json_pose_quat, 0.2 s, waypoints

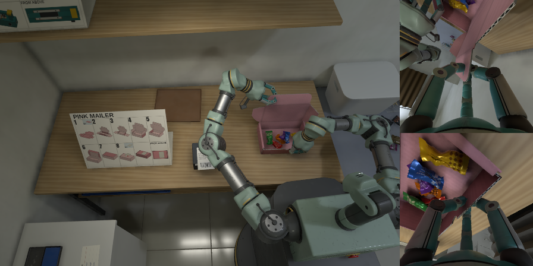R 406 -26 44, 5 11 -99, -100 1 -5, 0, tips 0 -8 145, 4 5 145, -5 4 145. L 584 70 238, -8 -81 -58, 55 45 -70, 0, tips 0 5 145, 7 -6 146, -7 -1 146. Base. Camera -106 439 1192, 50 -2 -86, -11 -99 -4
{"right": {"position": [0.406, -0.026, 0.044], "rotation": [0.055, -0.702, 0.710, 0.022], "gripper": 0.000, "thumb": [0.000, -0.008, 0.145], "index": [0.004, 0.005, 0.145], "middle": [-0.005, 0.004, 0.145]}, "left": {"position": [0.584, 0.070, 0.238], "rotation": [0.100, 0.274, 0.845, -0.447], "gripper": 0.000, "thumb": [0.000, 0.005, 0.145], "index": [0.007, -0.006, 0.146], "middle": [-0.007, -0.001, 0.146]}, "base": [0.000, 0.000, 0.000]}

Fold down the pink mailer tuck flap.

{"right": {"position": [0.405, -0.027, 0.033], "rotation": [0.049, -0.700, 0.712, 0.023], "gripper": 0.039, "thumb": [0.000, 0.019, 0.125], "index": [-0.027, -0.016, 0.113], "middle": [0.026, -0.016, 0.113]}, "left": {"position": [0.580, 0.071, 0.240], "rotation": [0.221, 0.332, 0.816, -0.420], "gripper": 0.041, "thumb": [0.000, -0.020, 0.125], "index": [-0.028, 0.017, 0.112], "middle": [0.028, 0.016, 0.112]}}
